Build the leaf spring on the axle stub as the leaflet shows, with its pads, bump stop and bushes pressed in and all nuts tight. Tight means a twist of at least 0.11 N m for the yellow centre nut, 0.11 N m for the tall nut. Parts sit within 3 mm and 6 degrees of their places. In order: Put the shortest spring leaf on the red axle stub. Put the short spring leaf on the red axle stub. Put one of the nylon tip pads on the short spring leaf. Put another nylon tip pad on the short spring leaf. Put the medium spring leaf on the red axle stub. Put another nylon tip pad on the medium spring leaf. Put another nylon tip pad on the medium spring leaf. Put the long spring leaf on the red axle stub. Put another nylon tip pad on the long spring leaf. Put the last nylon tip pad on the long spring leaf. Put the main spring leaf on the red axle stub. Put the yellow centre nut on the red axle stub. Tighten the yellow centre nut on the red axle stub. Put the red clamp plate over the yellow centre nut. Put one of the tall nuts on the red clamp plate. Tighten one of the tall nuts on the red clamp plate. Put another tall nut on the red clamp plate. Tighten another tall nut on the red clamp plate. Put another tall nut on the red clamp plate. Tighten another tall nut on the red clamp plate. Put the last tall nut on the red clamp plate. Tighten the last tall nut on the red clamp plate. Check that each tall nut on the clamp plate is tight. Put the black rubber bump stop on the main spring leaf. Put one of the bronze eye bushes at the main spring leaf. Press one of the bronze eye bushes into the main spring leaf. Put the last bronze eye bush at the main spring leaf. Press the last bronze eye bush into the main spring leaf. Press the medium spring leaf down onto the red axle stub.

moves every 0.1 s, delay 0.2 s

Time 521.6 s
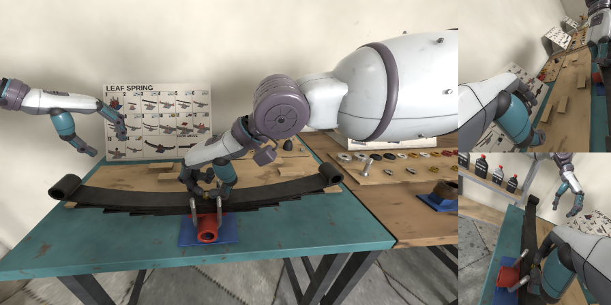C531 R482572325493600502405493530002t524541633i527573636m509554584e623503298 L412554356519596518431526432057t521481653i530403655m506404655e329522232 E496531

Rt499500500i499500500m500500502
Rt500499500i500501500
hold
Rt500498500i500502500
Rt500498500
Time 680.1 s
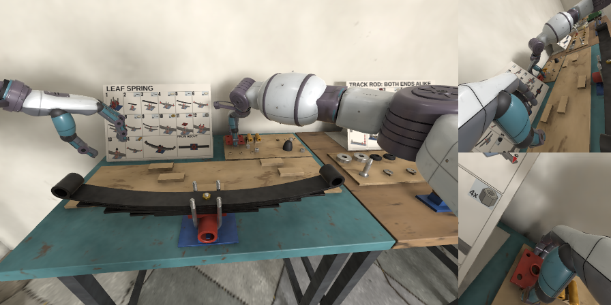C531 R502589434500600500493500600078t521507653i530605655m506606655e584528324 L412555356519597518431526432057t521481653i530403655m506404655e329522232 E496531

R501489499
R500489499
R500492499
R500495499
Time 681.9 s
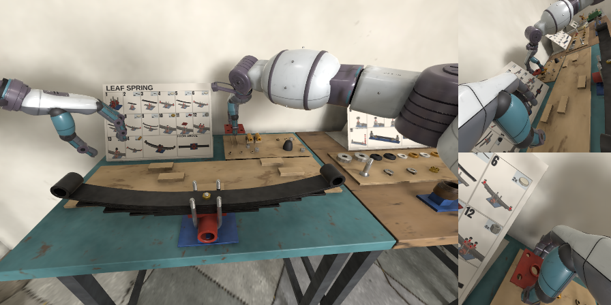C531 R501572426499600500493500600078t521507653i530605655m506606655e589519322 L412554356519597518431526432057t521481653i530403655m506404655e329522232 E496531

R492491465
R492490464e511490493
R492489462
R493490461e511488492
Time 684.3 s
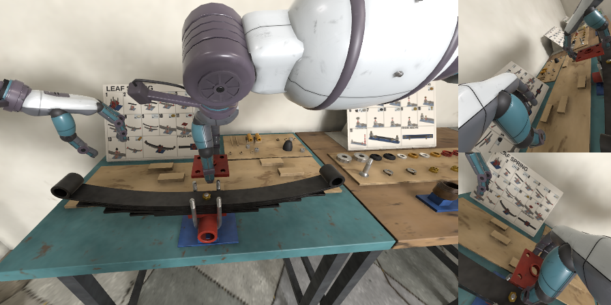C531 R484557335499600500493500600078t521507653i530605655m506606655e602498310 L412554356519597518431526432057t521481653i530403655m506404655e329522232 E496531

R497508485
R499512494
R500511499
R501507500
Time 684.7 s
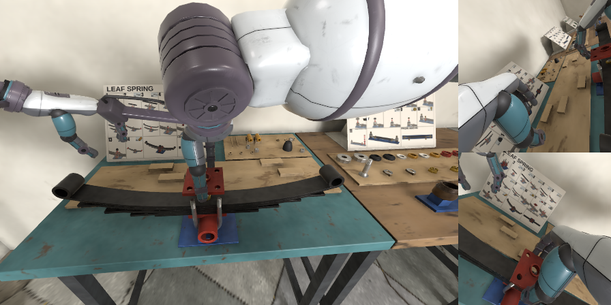C531 R482559325499600500493500600078t521507653i530605655m506606655e599496311 L412555356519597518431526432057t521481653i530403655m506404655e329522232 E496531

hold
hold
hold
R500499500
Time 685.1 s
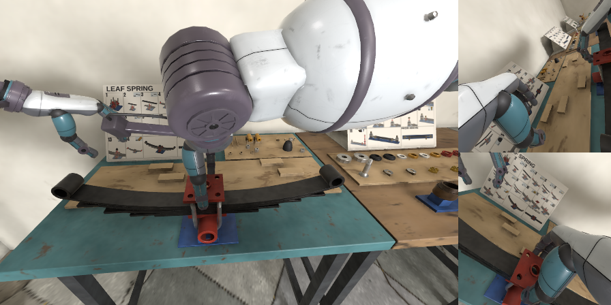C531 R482563324500600500493500600078t521507653i530605655m506606655e599498312 L412555356519597518431526432057t521481653i530403655m506404655e329522232 E496531

hold
R501500500
R501500500500500499500
R501500500
hold
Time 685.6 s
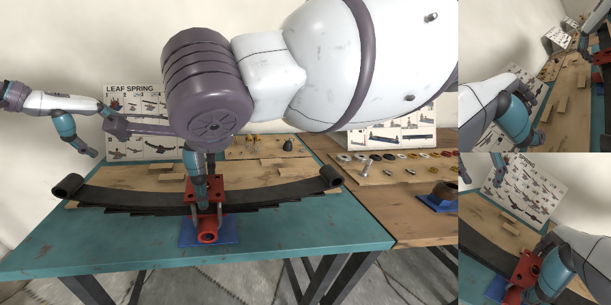C531 R482563324500600500493500600078t521507653i530605655m506606655e599499312 L412555356519597518431526432057t521481653i530403655m506404655e329522232 E496531

R501499500500500499500
R501499500i498477497m501489498
hold
hold
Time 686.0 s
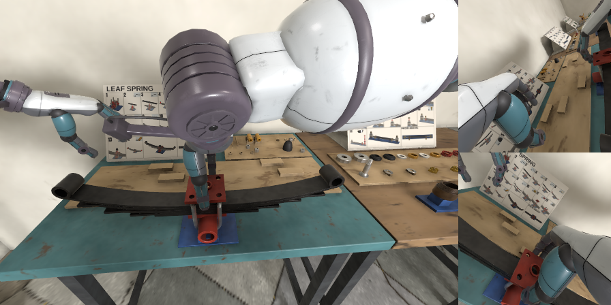C531 R482564324501600500493500600078t521507653i530605655m506606655e598498312 L412555356519597518431526432057t521481653i530403655m506404655e329522232 E496531

R500500499e500497499
hold
R500501500
R500502500
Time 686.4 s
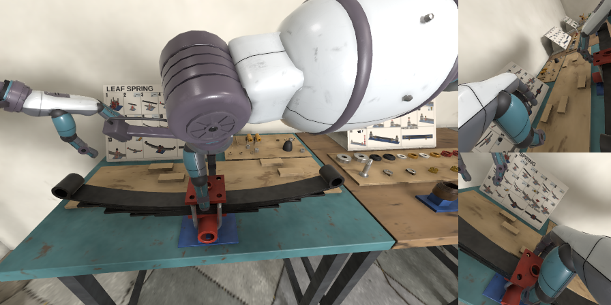C531 R482564324501600500493500600077t521507653i529605654m506605654e598498312 L412555356519597518431526432057t521481653i530403655m506404655e329522232 E496531

R500502500
R500502499
R500502499
R500502499
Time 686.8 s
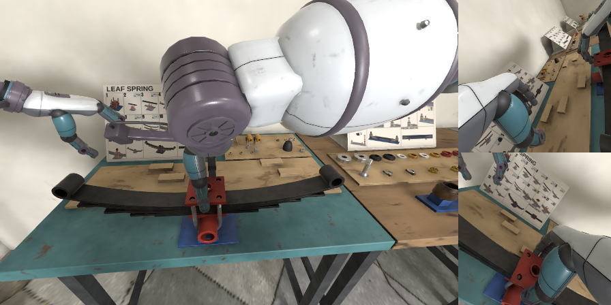C531 R482565324501600500493500600077t521507653i529605654m506605654e598498312 L412555356519597518431526432057t521481653i530403655m506404655e329522232 E496531

R500501499
R500501499
hold
hold
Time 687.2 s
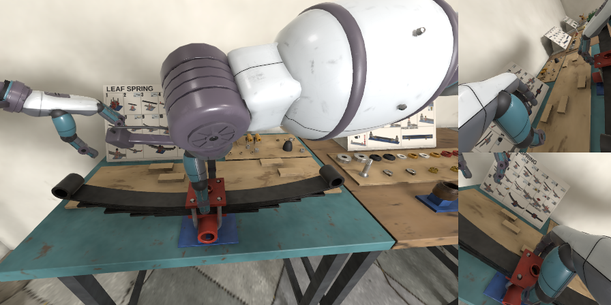C531 R482566324501600500493500600077t521507653i529605654m506605654e598499312 L412555356519597518431526432057t521481653i530403655m506404655e329522232 E496531

hold
R500499499
R500500499
R500502499
R499503499
R499504499
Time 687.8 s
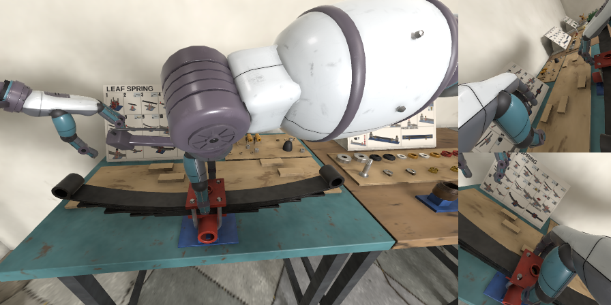C531 R482567324501600500493500600077t521507653i529605654m506605654e598500313 L412555356519597518431526432057t521481653i530403655m506404655e329522232 E496531

R499504499
R500504499
R500503499
R500503499
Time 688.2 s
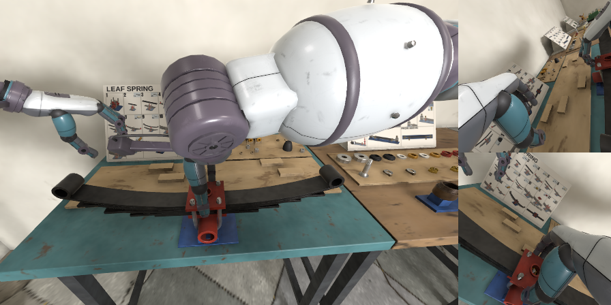C531 R482569324501600500493500600077t521507653i528605654m506605654e597501313 L412555356519597518431526432057t521481653i530403655m506404655e329522232 E496531

R500503499
hold
R501500499
hold
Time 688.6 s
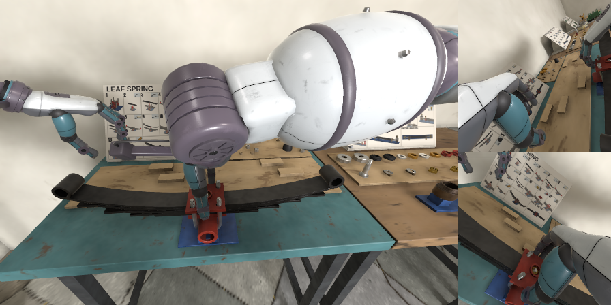C531 R482571324501600500493500600077t521507653i528605654m506605654e597502314 L412555356519597518431526432057t521481653i530403655m506404655e329522232 E496531

Rt501534497i501478498
R501501499t500526498i501483499m500492499
Rt500509500i500494500m500497500
Rt500499500i499500500m500501500
Ri499500500
Rt500499500i499500500
Rt500499500i499500500m500501500
R500501500t500497500i500502500m500502500
Rt500493500i500508500m500508500
Rt500493500i501512500m500510500
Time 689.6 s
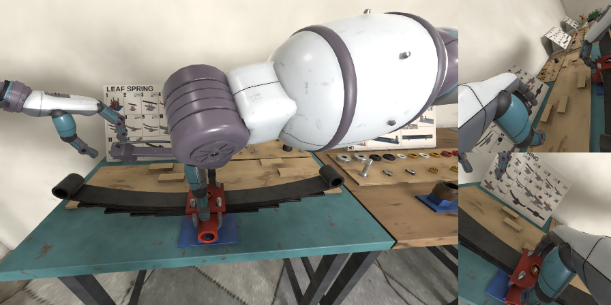C531 R482571324501600500493500600082t521505653i528608654m506608654e597502314 L412555356519597518431526432057t521481653i530403655m506404655e329522232 E496531

Rt500496500i501508500m499507500
Ri501502500
Rt500501500i501499500
hold
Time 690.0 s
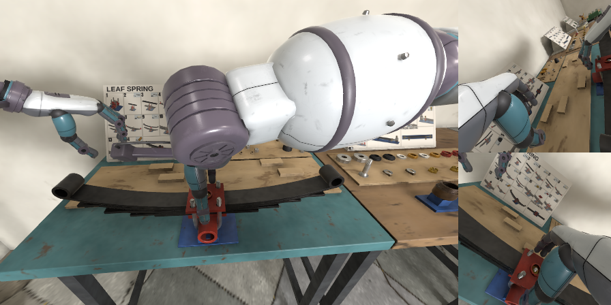C531 R482571324501600500493500600099t521498653i529618655m506617655e597502314 L412555356519597518431526432057t521481653i530403655m506404655e329522232 E496531

hold
R500497499e501495498
R500492499
R500486499
R500483500500499500500
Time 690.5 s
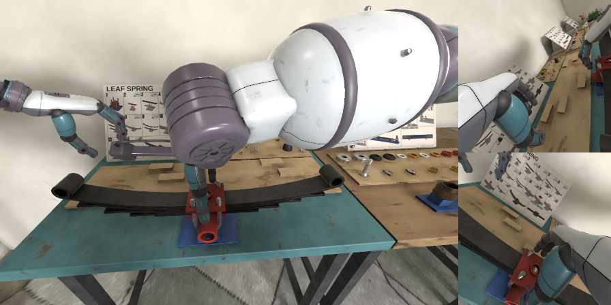C531 R482570324501600500493500600098t521499653i530617655m506617655e597501313 L412555356519597518431526432057t521481653i530403655m506404655e329522232 E496531

R500482501500497500500
R501483503500495501500
R503486504500494501500
R503489505500493501500e513499493
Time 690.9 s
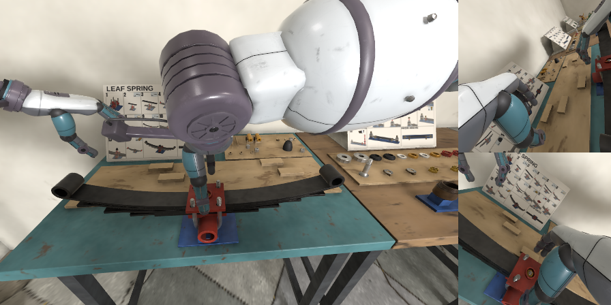C531 R482563324501600500490500599098t521499653i530617655m506617655e598498312 L412554356519596518431526432057t521481653i530403655m506404655e329522232 E496531

R502491506500493501500
R502492506500494501500
R501496504
hold
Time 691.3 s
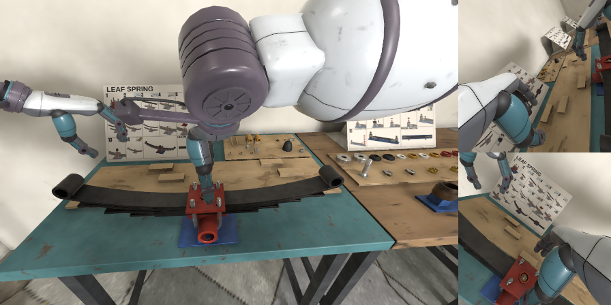C531 R483559326500600500480500598098t521499653i530617655m506617655e604498309 L412555356519596518431526432057t521481653i530403655m506404655e329522232 E496531

R500500500
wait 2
Rt500499500i501502500
Rt500495500i502506500m501504500
Rt500491499i503510500m502509500
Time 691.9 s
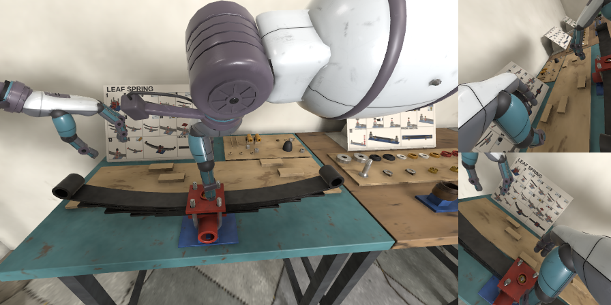C531 R483558327499600500479500598098t521499653i530617655m506617655e605499309 L412555356519597518431526432057t521481653i530403655m506404655e329522232 E496531

Rt500490499i503509499m503511500
Rt500493499i502506499m503509500
hold
hold
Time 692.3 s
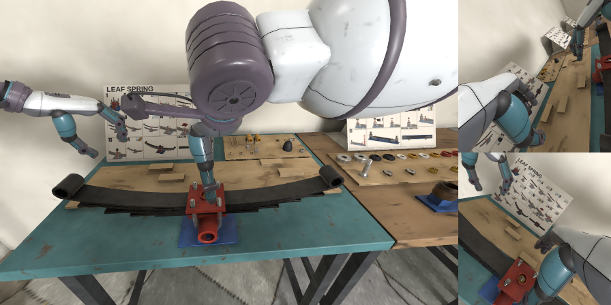C531 R483558327499600500479500598118t521488652i533627654m508627655e605499309 L412555356519597518431526432057t521481653i530403655m506404655e329522232 E496531

hold
R502500505500498500500t500501501i500498501m500498500
R504501511500496500500t500505501i500494501m500495500
R508502518500493500500t500508501i500491501m500492500
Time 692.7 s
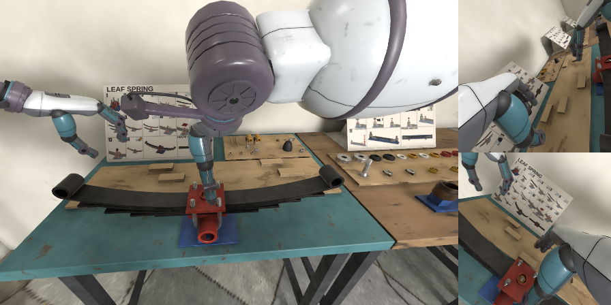C531 R483558327500600500478500598119t521487652i534630654m509630655e605499309 L412555356519597518431526432057t521481653i530403655m506404655e329522232 E496531

R510503523500491500500t500511501i500490500m500490500
R512502529500489500500t501511501i500490500m500489500e521514492
R513502534500487500500i500490500m500489500
R515503539500485500500i500490500m500489500
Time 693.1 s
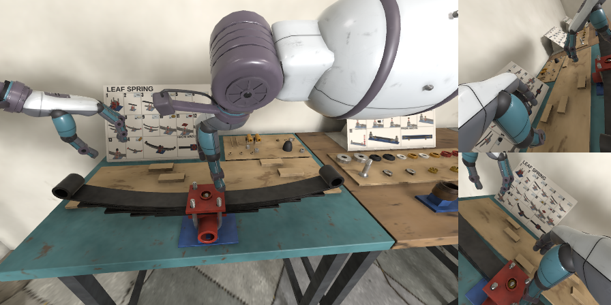C531 R486559335500600500468500595103t521495653i533618655m509620655e611503307 L412555356519596518431526432057t521481653i530403655m506404655e329522232 E496531

R517504542500483501500t500501498i500490500m500489500e521520491
R518504544500482501500t499505499i500490500m500489500
R518502546501482501500t499508500i500489500m500489500
R517501546501483501500t500510500i500489500m500489500e507516499
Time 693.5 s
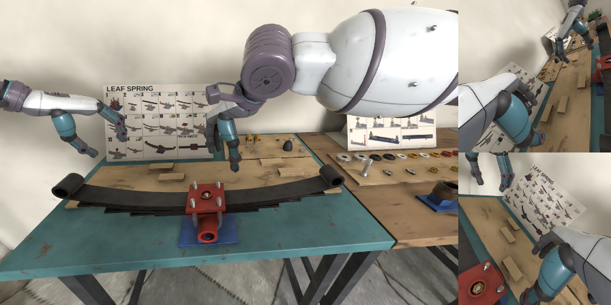C531 R493559352501600499447501585082t522503654i533605655m509606655e619510304 L412554356519596518431526432057t521481653i530403655m506404655e329522232 E496531

R516502546500483501500t500511500i500489500m500489500
R515502546500482500500t500510500i500489500m500489500
R516505546500482500500t500510500i500489500m500489500
R515503545501483501500t500510500i500494500m500494500e490513510
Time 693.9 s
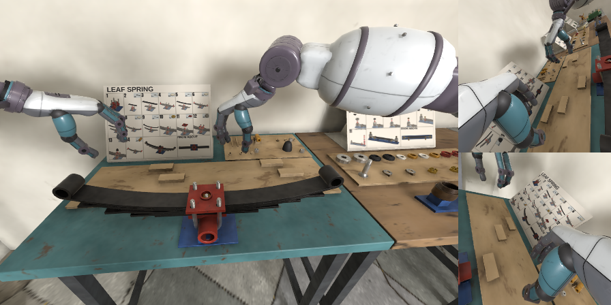C531 R500561371500600499427501568057t521515653i533592655m509592655e622518304 L412555357519596519431526432057t521481653i530403655m506404655e329522232 E496531

R516504544501483500500t500511500i500496500m500495500
R516505542501482500500t500511500
R515509541500482500500t500502499i500497499m500497499
R514516541500483500500t501510498i499494499m500494498e475516517
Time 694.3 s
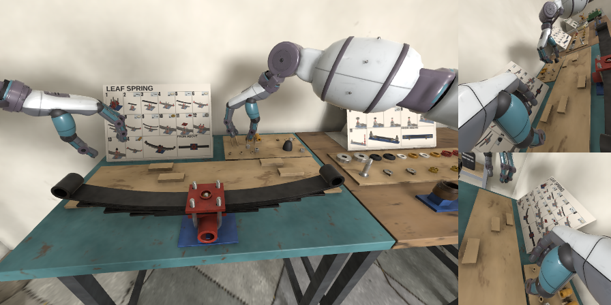C531 R507562390500600500412500547036t521527654i533583655m509583655e617524308 L412554356519597518431526432057t521481653i530403655m506404655e329522232 E496531

R513518540501483500500t500502500i500500499m500501500
R511517538501483499500t500503500i500499500m500499500
R509516534501484499500i501503501m500503501
R507515529500486499500
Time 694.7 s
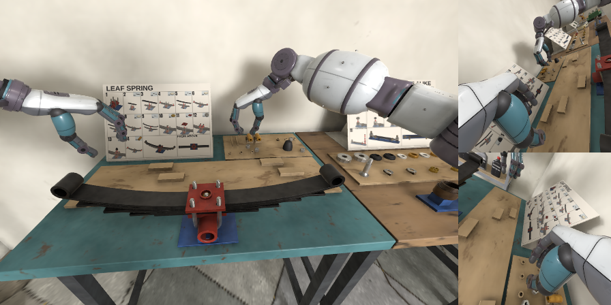C531 R513568407499600499403499523025t522534653i533580654m509580654e607531315 L412554356519597518431526432057t521481653i530403655m506404655e329522232 E496531

R507514525500488499500i500502500e464502514
R504515516501492499500
R502517508501496499500
R502518502
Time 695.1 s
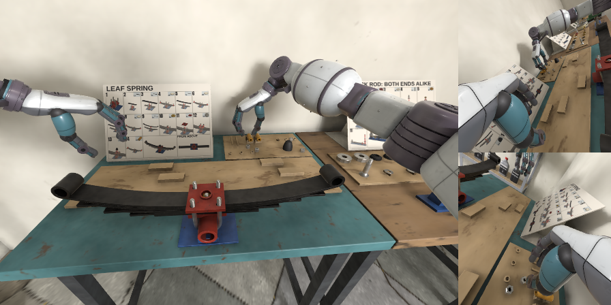C531 R516574419499600499400499503027t522534653i534582655m509582654e591535323 L412555356519597518431526432057t521481653i530403655m506404655e329522232 E496531

R501514501
R500511500
R500507500
R500503500
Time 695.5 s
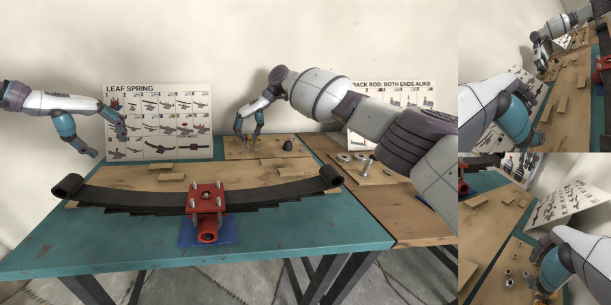C531 R516581420500600500400500501028t522534653i533582654m509582654e588538324 L412555356519597518431526432057t521481653i530403655m506404655e329522232 E496531

R500501500
hold
hold
R500502500
R501505499
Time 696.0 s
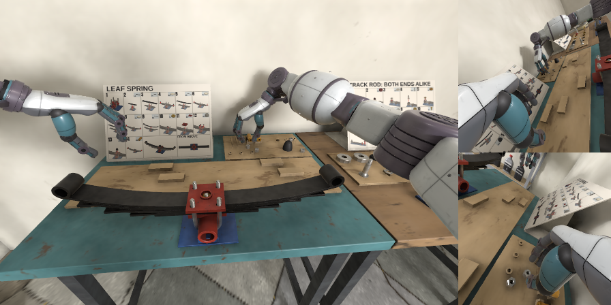C531 R517583420500600500400500501028t522534653i533582654m509582654e589539324 L412555356519597518431526432057t521481653i530403655m506404655e329522232 E496531

R502509499
R502511499
R501512499
R501512499e503503499
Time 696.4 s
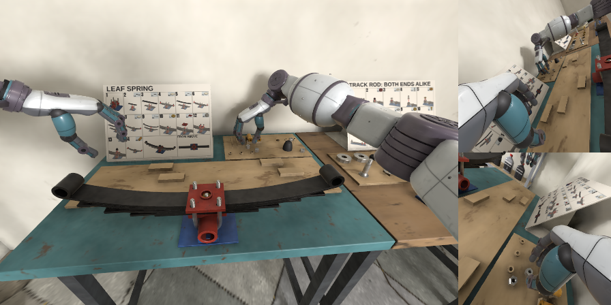C531 R517585420500600500400500501028t522534653i533582654m509582654e589541324 L412555356519596518431526432057t521481653i530403655m506404655e329522232 E496531

R500509500
R500505500
hold
hold
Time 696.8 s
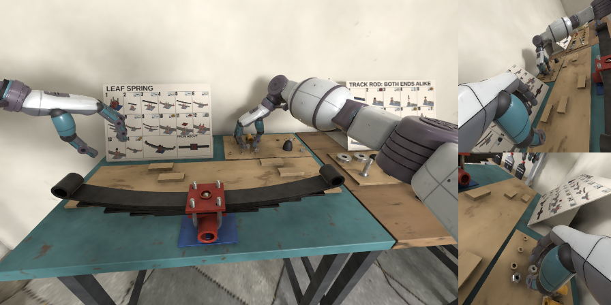C531 R517589419500600500400500501028t522534653i533582654m509582654e590542323 L412554356519597518431526432057t521481653i530403655m506404655e329522232 E496531

hold
R499500500t500502500i500497500m500497500
R498501501t500504500i500496500m500495500
Ri500496500m500495500
Rt500503500i500496500m500495500
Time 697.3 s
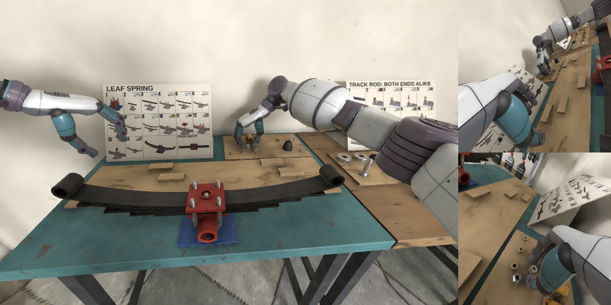C531 R517589419500600500400500501025t522535653i533581654m509581654e590542323 L412554356519597518431526432057t521481653i530403655m506404655e329522232 E496531

Rt499503500i500496500m500495500
Ri500496500m500495500
Rt500503500i500495500m500495500
Rt500504500i500495500m500495500
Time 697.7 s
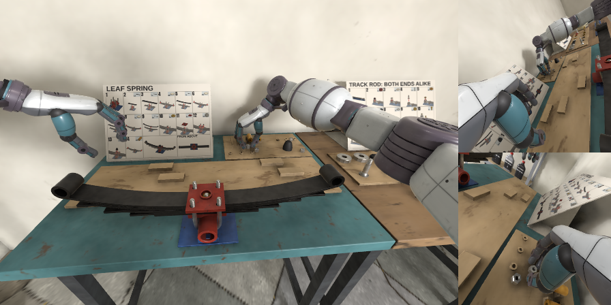C531 R517590419500600500400500501016t522538653i533576654m509574655e590542323 L412554356519597518431526432057t521481653i530403655m506404655e329522232 E496531

Ri500495500m500495500
Rt500499500i500500499m500494500
Rt500502499i500499499m500499499
Rt501506498i499497499m499499498
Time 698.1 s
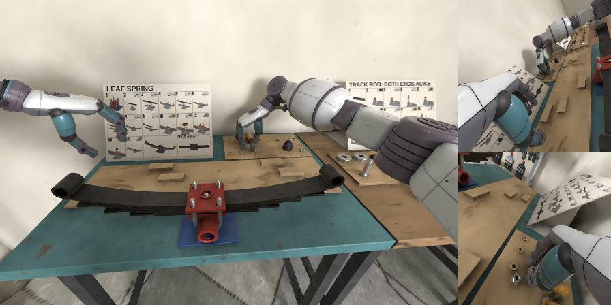C531 R517589419500600500400500501010t521540653i534572655m509569655e590542323 L412554356519596518431526432057t521481653i530403655m506404655e329522232 E496531

R500500500t501509498
R500498500t500506499
R499495499t500506499
R500492499i499495499m500498500
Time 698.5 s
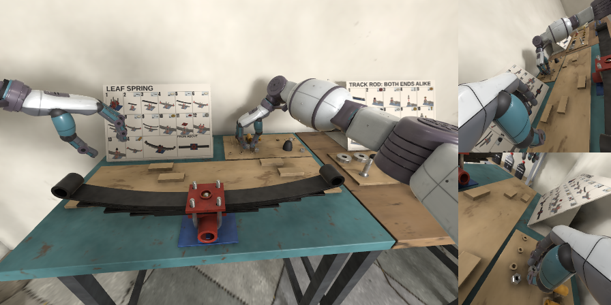C531 R517589419500600500400500501008t522541653i534572655m508568654e590542323 L412554356519597518431526432057t521481653i530403655m506404655e329522232 E496531

R501489499
R501488500
R501486500
R500482500t501506498
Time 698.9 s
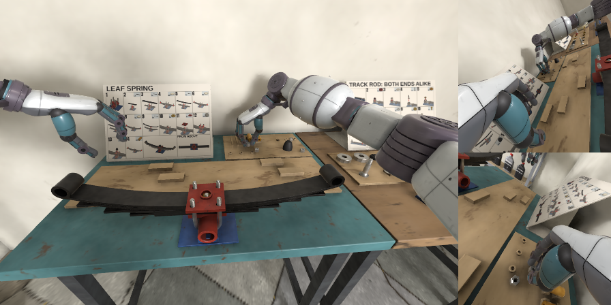C531 R517586419500600500400500501008t521541653i533572655m508568654e590541323 L412554356519596518431526432057t521481653i530403655m506404655e329522232 E496531

R500480500t501507498
R500486500i499495498
Rm500498499
hold
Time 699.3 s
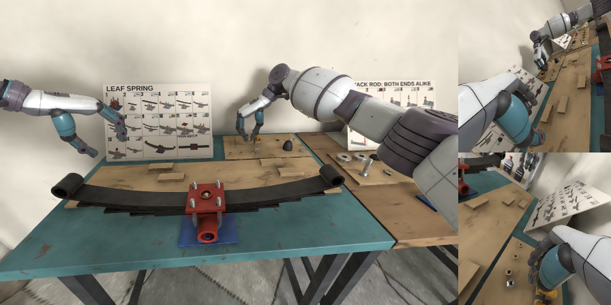C531 R517579419500600500400500501008t521541653i533572655m509568654e590538323 L412554356519597518431526432057t521481653i530403655m506404655e329522232 E496531

hold
hold
R498497496e504495498
R495493491t501507498
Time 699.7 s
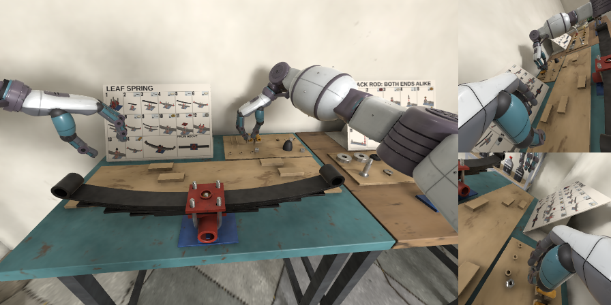C531 R517578419500600500400500501008t521541653i533572655m509568654e589538323 L412554356519597518431526432057t521481653i530403655m506404655e329522232 E496531

R493487486500501500500t501508498
R492484483
R491480478i499494498
R489479474m500497499
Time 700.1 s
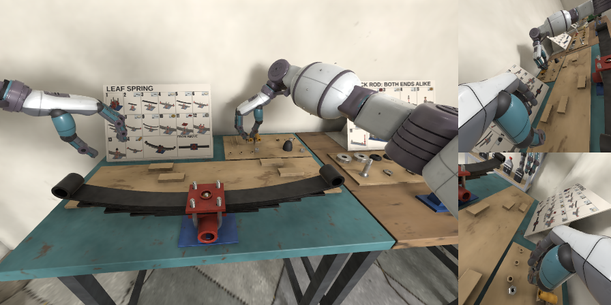C531 R515575415500600500400500502007t521541653i533572655m509568654e592536322 L412555356519596518431526432057t521481653i530403655m506404655e329522232 E496531

R486479469500501500500e519490491
R484480466
R482485462499501501500
R481492461499501501500e517496491
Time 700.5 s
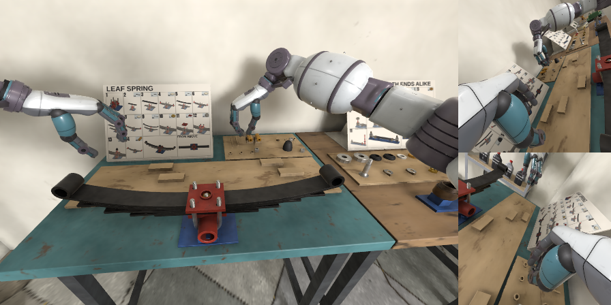C531 R509566403501600500400501503007t521541653i534571655m509568654e599533319 L412555356519596518431526432057t521481653i530403655m506404655e329522232 E496531

R480495460
R480493458500501501500
R479494457e512494493
R478492458499501501500
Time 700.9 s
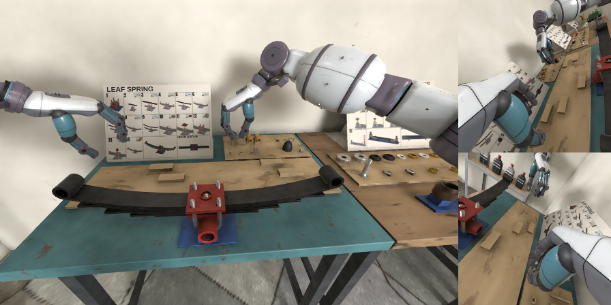C531 R501563387501600500400501504007t521541653i534571655m509567654e607531315 L412555356519596518431526432057t521481653i530403655m506404655e329522232 E496531

R477493458
R477495458499501500500e504492497
R478494459
R479493458499501500500
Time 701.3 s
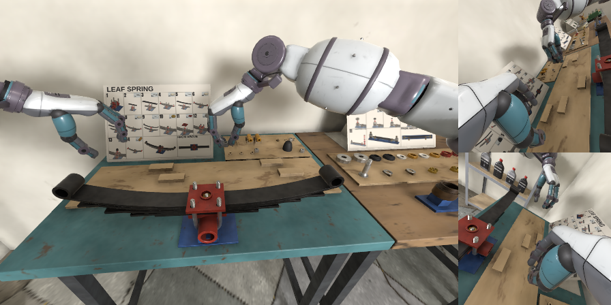C531 R492560369500600500400500506007t521541653i534571655m509567654e611528313 L412555356519596518431526432057t521481653i530403655m506404655e329522232 E496531

R480492458499501501500e502490497
R481495458499501501500
R482497461500501501500
R484501464500501500500e498493500
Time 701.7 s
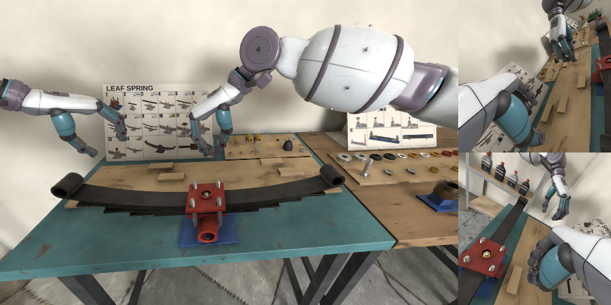C531 R483557351501600500400501508007t521541653i534571655m509567654e612524312 L412555356519596518431526432057t521481653i530403655m506404655e329522232 E496531

R486501468
R488502472499501500500
R491506480
R495509487
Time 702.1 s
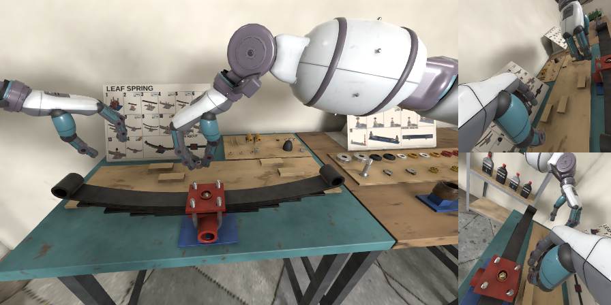C531 R477557336501600500400501509007t521541653i534571655m509567654e611520311 L412555356519597518431526432057t521481653i530403655m506404655e329522232 E496531

R498510494500500501500e502501499
R500507498
R501504500
hold
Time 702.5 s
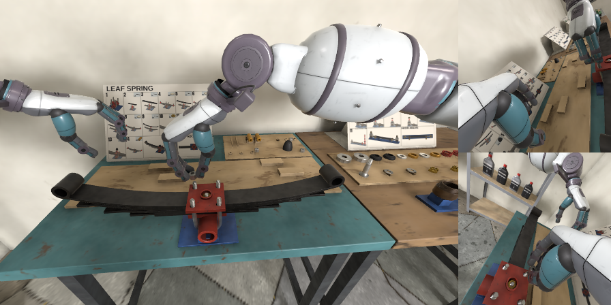C531 R474560331500600500401500510007t521541653i534571655m509567654e611520311 L412555356519597518431526432057t521481653i530403655m506404655e329522232 E496531

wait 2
R500501499
R500502498
R500503498
R500504499
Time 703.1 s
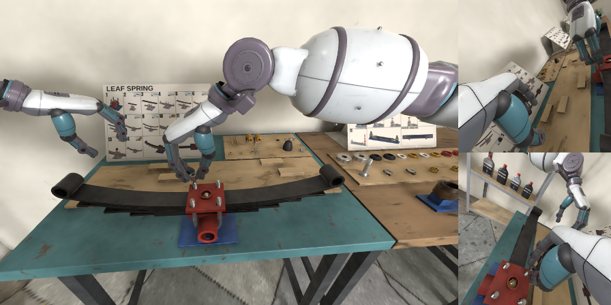C531 R475561331500600500400500510007t521541653i534571655m509567654e611520311 L412554356519597518431526432057t521481653i530403655m506404655e329522232 E496531

hold
hold
hold
hold
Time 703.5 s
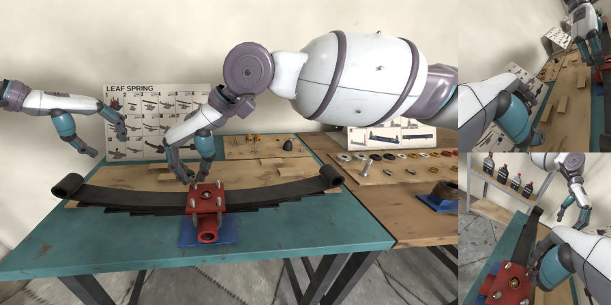C531 R475562331500600500401500510007t521541653i534571655m509567654e612521311 L412554356519597518431526432057t521481653i530403655m506404655e329522232 E496531

R501501500
R501502501
R500503501
R499503500
R499503500
R500502500
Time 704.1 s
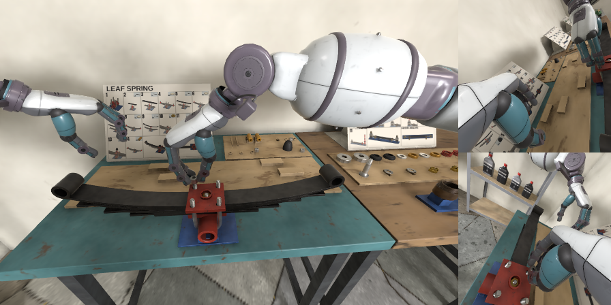C531 R475563331500600500400500510007t521541653i534571655m509567654e612521311 L412554356519597518431526432057t521481653i530403655m506404655e329522232 E496531

hold
hold
hold
R500501500
